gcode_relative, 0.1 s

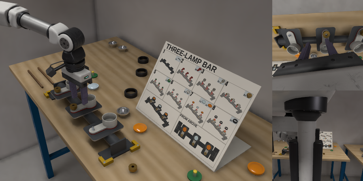R 576 4 130, 0 0 -100, -18 98 0, 50. Base. Camera 232 -810 711, 50 68 -54, 80 -59 -1

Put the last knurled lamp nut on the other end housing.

G91 G1 X2.3 Y-22.3 Z-2.8 A-0.2 B0.3 C2.4 S49.9
